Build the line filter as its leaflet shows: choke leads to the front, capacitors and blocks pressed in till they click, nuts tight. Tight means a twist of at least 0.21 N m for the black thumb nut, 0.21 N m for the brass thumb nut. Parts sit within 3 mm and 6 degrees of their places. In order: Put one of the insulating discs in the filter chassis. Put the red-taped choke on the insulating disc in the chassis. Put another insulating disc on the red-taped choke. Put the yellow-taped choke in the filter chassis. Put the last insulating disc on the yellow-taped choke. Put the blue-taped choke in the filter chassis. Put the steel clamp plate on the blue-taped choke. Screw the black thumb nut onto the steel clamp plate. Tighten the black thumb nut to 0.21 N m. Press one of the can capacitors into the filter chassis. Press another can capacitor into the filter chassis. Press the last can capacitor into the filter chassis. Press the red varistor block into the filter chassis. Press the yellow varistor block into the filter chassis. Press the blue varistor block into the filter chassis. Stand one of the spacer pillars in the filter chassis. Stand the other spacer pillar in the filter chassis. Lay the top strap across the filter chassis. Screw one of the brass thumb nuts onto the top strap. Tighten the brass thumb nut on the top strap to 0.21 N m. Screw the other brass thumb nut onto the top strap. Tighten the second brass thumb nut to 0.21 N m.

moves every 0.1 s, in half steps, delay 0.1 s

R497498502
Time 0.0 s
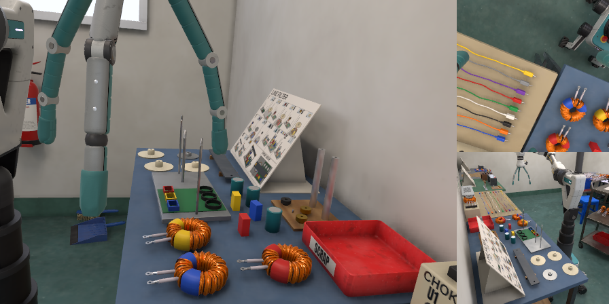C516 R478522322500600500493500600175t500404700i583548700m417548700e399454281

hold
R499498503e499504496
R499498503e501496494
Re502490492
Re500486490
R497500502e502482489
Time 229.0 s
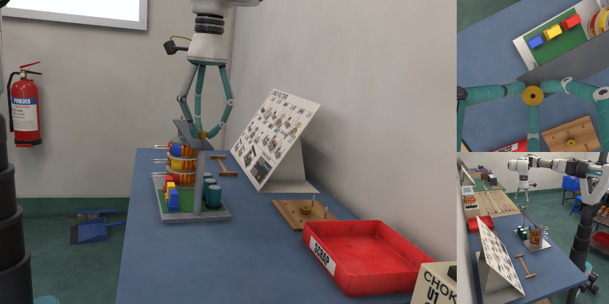C516 R488541432500600500568500573022t500483699i516508699m485509699e462470348

R497512502
R496512501
R496512501
R496512501t500506498i489496496m510494496
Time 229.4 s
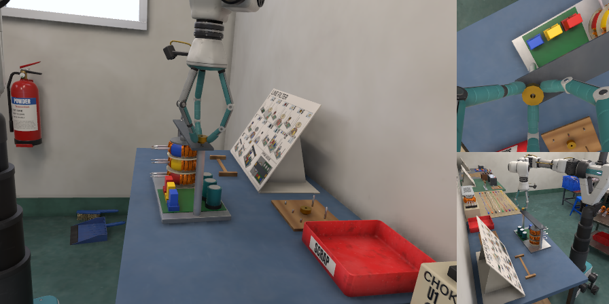C516 R488544433500600500568500573022t500483699i516508699m485509699e462471348

R496510501
R496496501t500508498i487494495m513492495
Rm514491495
Ri487493496m515491495
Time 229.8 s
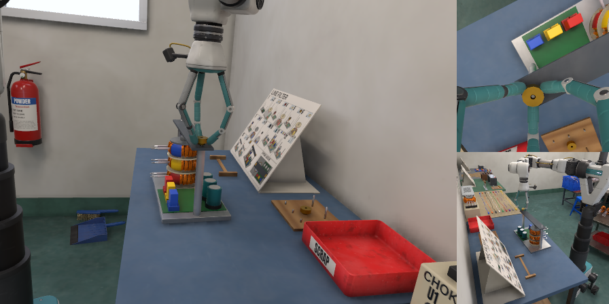C516 R488544433500600500568500573022t500483698i515509698m485509698e462471348

hold
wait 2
R496498501500546500500t500506498i489495496m512493496
R497498499500592500500t500508498i487494495m513492495
R497498499500626500500i486493495m514491495
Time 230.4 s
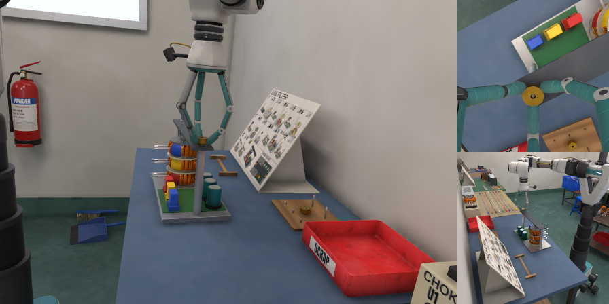C516 R488544433500600500572500570022t500483698i515509699m485510699e462471348

R497498499500638500500t500510497i483492494m516489494
R498498501500642500500t500511496i481491492m518488492e499498498
R497498499498644501500t500514495i478490491m520487491
R497498499498644501500
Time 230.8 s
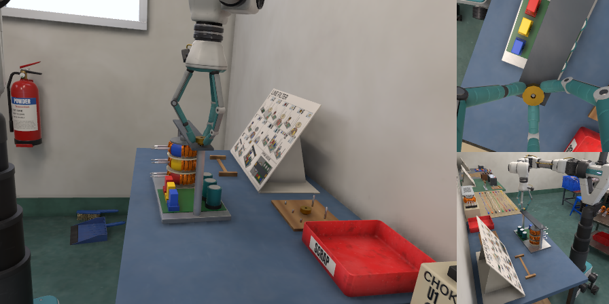C516 R488544433500600500599500513021t500484698i516508699m486510698e462472348

R497498499500644500500t500513496
R497498499499644498500i478491492
R497496499499644498500e497498495
R497498499500644500500
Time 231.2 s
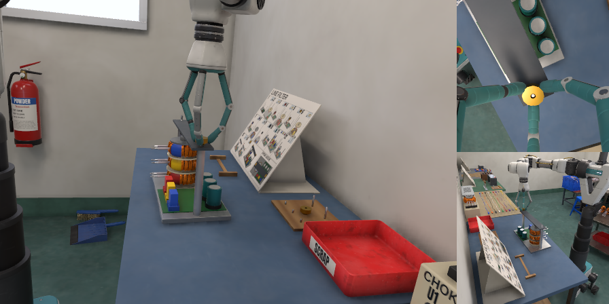C516 R488544433499600500570500428021t500483698i516508698m486509698e462472348

R497498499500644500500
R496498498500644500500
R496498498500644500500t500512496i480494493m517488493e497498495
R497498499500644500500t500514495i478493492m519487492
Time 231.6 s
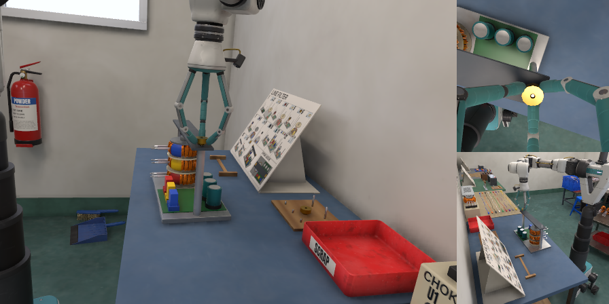C516 R488545433499600500495500400021t500483698i515507698m486509698e462472348

R497498499500644500500
R496498501500644500500i479492492m520488492
R496496501500644500500
R496496501500644500500e499498498
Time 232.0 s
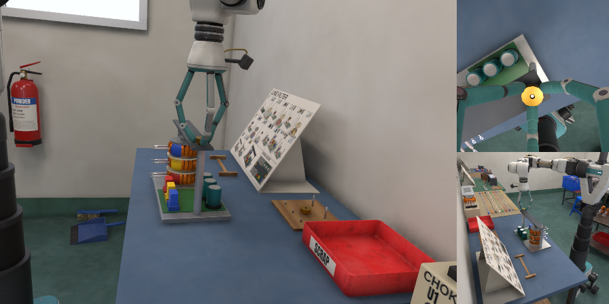C516 R488545433500600501423500436021t500483698i514508698m485508698e462471348

R497496502500644500500
R497496502500644500500
R498496501500644500500
R498496501498644501500t500511497i483493494m518490493
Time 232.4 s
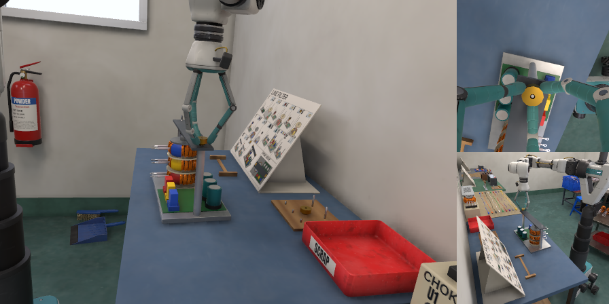C516 R488545433500600501401500513021t500483698i514508698m485508698e462471348

R497496502498644501500t500512497i481492493m520488492
R497496502500644500500t500513496i480491492m521487491
R498496501500644500500i479491492
R498496501500644500500t500511496i481493493m519489492
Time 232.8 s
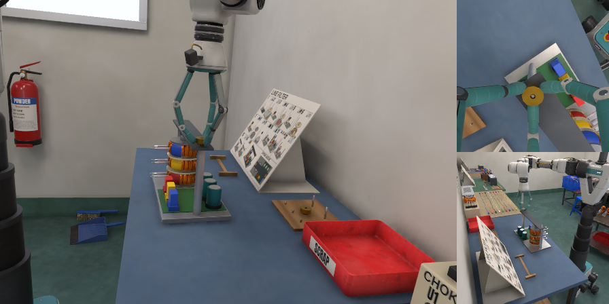C516 R488545433500600500442500582021t500484698i515508698m485509698e462472348

R498496501500636500500t500513496i479491492m521487491
R498496501500598500500
R498496501500554500500
hold
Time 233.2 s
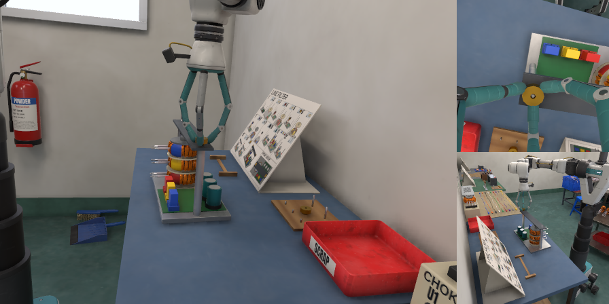C516 R488545433500600500508500600021t500484698i515508698m485509698e462473348

hold
hold
hold
R498498501499500498500t500507498i489496496m511493496
R498498501499496498500t500499500i500500501m500500501
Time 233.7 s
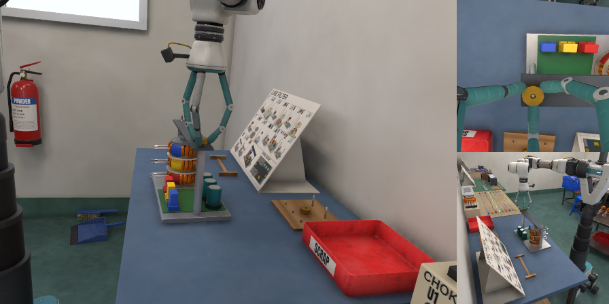C516 R488545433500600500523500597021t500484698i515508698m485509698e462473348

R497498499500476500500i501500500m499500500
R497498499500450500500t500499500i501501500m499501500
R496498501500414500500t500499499i501501499m498501499
R497498502500386500500t500498500i501501500
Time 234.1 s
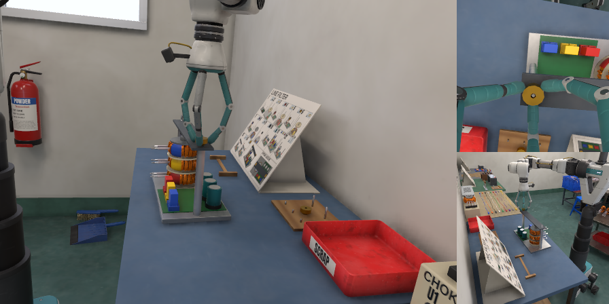C516 R489544433500600500512500599025t500482699i517509699m484510699e462473348

R497498502500368500500
R497498502500360500500
R497498502500356500500t500499500i501500500m499501500
R497498502500356500500t500498501i501501500m498501501
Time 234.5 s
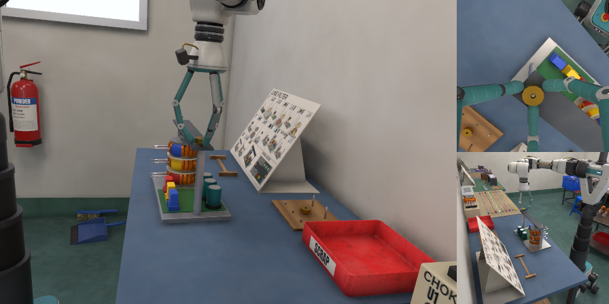C516 R489545433500600500446500584028t500480699i518510699m482511698e462474348

R497498502500356500500t500498501i502501500
R498496501502356499500t500498501
R497496499502356499500t500499500
R497498499502356499500i500501500m499500500
